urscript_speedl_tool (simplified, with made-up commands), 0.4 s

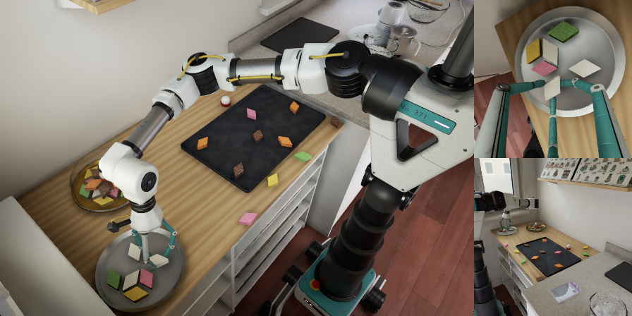R -224 874 408, 1 97 -22, 0 22 97, 36, tips 0 -25 199, 20 11 200, -21 12 199. Base. Camera 915, 0 74 67, 100 0 0

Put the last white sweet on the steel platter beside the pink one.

speedl(in_tool([0.002, 0.005, 0.021, 0.00, 0.00, 0.00]), a=5)
rq_move(225)
set_thumb([0.000, 0.000, 0.000])
set_index([0.000, 0.000, 0.000])
set_middle([0.000, 0.000, 0.000])
set_base([0.000, 0.000, 0.000])
